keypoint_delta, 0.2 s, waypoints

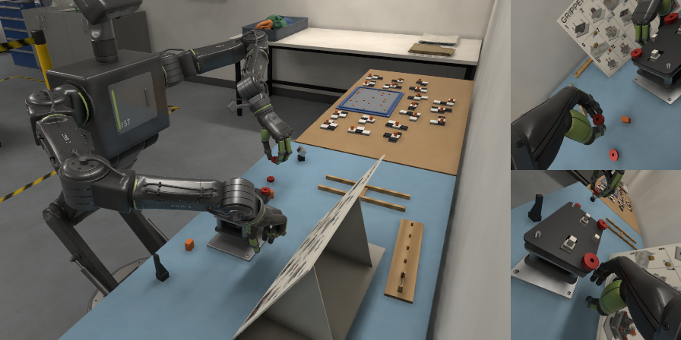R 6 615 721, 0 100 0, 58 0 81, 29, tips 15 25 125, 24 69 126, 6 69 126, -10 40 66, -21 39 60. L 50 546 1027, 1 100 0, -76 0 65, 18, tips 16 -29 124, 23 -62 125, 6 -62 125, -10 -43 56, -22 -42 51. Base. Camera 673, -1 50 87, 100 2 0

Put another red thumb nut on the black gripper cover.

R500500501500500499501500498t500500500i500500500m500500500r500500500l499500500 L444478420512500493489500510t500489497i499505499m500506498r500500500l500500500 B500500500
